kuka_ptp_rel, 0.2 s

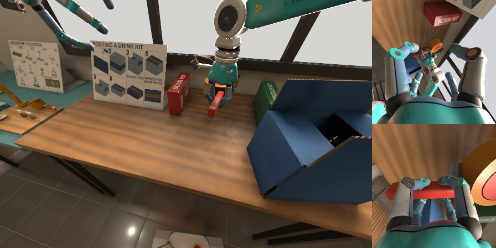R joints 78 18 -87 60 -92 72 -60, 522 -59 164, 0 0 -100, 45 -89 0, 27, tips 0 -19 122, 20 0 123, 0 21 123, -21 0 123. L joints 42 73 -35 122 -98 54 94, 472 231 368, 46 -54 -70, 76 65 0, 80, tips 0 46 123, 46 0 123, 0 -47 123, -47 0 123. Torso joints 601. Base. Head 6 44. Camera 158 9 399, 72 7 -69, 10 -99 0

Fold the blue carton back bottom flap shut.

R: PTP_REL {A1 -0.05, A2 -0.03, A3 -0.09, A4 -0.09, A5 0.05, A6 -0.09, A7 -0.07}
R: GRIP(12.5)
L: PTP_REL {A1 -0.86, A2 -0.68, A3 1.29, A4 -0.14, A5 -0.17, A6 0.92, A7 -0.37}
SET_torso({t1 20.0})
